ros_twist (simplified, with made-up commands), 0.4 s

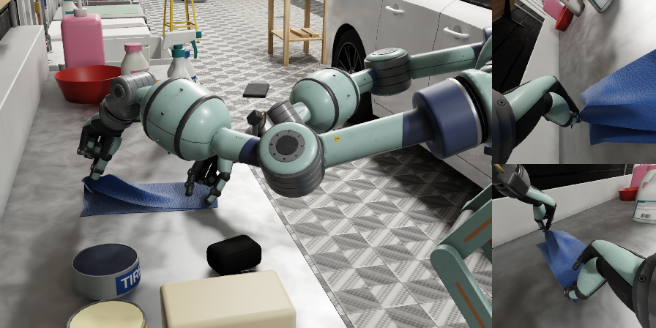R 585 311 920, 12 64 -76, 98 -21 -2, 25, tips 15 19 125, 15 75 125, 6 43 74, -10 41 66. L 760 416 964, 19 33 -92, -87 50 0, 0, tips 15 -36 125, 17 -51 126, 6 -45 63, -11 -43 56. Camera -75 1180 1419, 50 -78 -37, -85 -53 -1

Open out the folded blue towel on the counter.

right_twist: {linear: {x: -0.001, y: -0.001, z: -0.017}, angular: {x: 0.00, y: -0.01, z: 0.00}}
right_gripper: {position: 0.024}
right_thumb: {thumb_x: -0.001, thumb_y: 0.005, thumb_z: 0.000}
right_index: {index_x: 0.000, index_y: 0.000, index_z: 0.000}
right_middle: {middle_x: 0.000, middle_y: 0.000, middle_z: 0.000}
right_ring: {ring_x: 0.000, ring_y: 0.000, ring_z: 0.000}
left_twist: {linear: {x: 0.000, y: 0.000, z: 0.000}, angular: {x: 0.00, y: 0.00, z: 0.00}}
left_gripper: {position: 0.000}
left_thumb: {thumb_x: 0.000, thumb_y: 0.000, thumb_z: 0.000}
left_index: {index_x: 0.000, index_y: 0.000, index_z: 0.000}
left_middle: {middle_x: 0.000, middle_y: 0.000, middle_z: 0.000}
left_ring: {ring_x: 0.000, ring_y: 0.000, ring_z: 0.000}
